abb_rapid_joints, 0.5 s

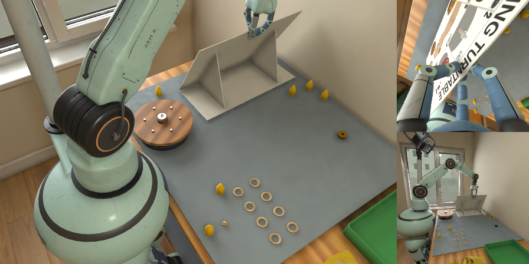R joints -17 38 72 5 64 101, 576 202 264, -1 10 -99, 7 -99 -10, 1, tips 0 -13 145, 6 3 146, -5 2 146. Torso joints 321. Base. Camera -56 -487 844, 33 56 -76, 85 -53 -1
MoveAbsJ [-17.2,38.3,72.2,5.1,64.3,101.1], vmax, fine, tool0;
g_MoveTo 1.2;
Set_thumb [0.0,-13.4,144.9];
Set_index [6.1,3.0,146.0];
Set_middle [-5.1,2.0,146.4];
Set_torso [321.2];
Set_base [0.0,0.0,0.0];

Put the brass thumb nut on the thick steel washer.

MoveAbsJ [-17.0,38.5,72.0,5.1,64.5,99.9], vmax, fine, tool0;
g_MoveTo 63.2;
Set_thumb [0.0,-38.4,146.5];
Set_index [37.6,21.6,145.7];
Set_middle [-33.6,19.2,146.9];
